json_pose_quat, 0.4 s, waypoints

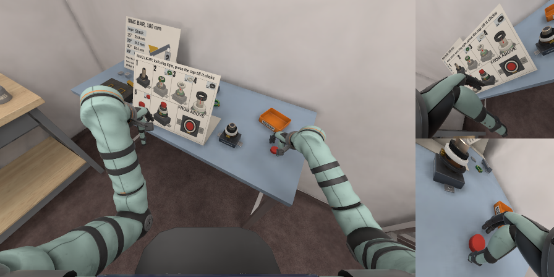R 487 -290 884, 0 0 -100, 99 13 0, 54, tips 12 6 104, 18 73 106, 4 73 106. L 432 193 1064, 0 0 -100, -100 0 0, 81, tips 13 10 103, 18 -89 104, 3 -90 105. Base. Head 0 50. Camera 89 -1 1464, 61 0 -79, 0 -100 0
{"right": {"position": [0.487, -0.290, 0.884], "rotation": [0.000, 0.659, 0.752, -0.003], "gripper": 0.054, "thumb": [0.012, 0.006, 0.104], "index": [0.018, 0.073, 0.106], "middle": [0.004, 0.073, 0.106]}, "left": {"position": [0.432, 0.193, 1.064], "rotation": [0.001, 0.707, -0.707, -0.001], "gripper": 0.081, "thumb": [0.013, 0.010, 0.103], "index": [0.018, -0.089, 0.104], "middle": [0.003, -0.090, 0.105]}, "base": [0.000, 0.000, 0.000], "head": [-0.002, 0.873]}

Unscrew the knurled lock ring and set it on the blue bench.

{"right": {"position": [0.496, -0.265, 0.953], "rotation": [-0.002, 0.735, 0.679, 0.000], "gripper": 0.062, "thumb": [0.012, 0.002, 0.104], "index": [0.018, 0.077, 0.105], "middle": [0.004, 0.077, 0.106]}, "left": {"rotation": [0.000, 0.707, -0.707, -0.001]}}
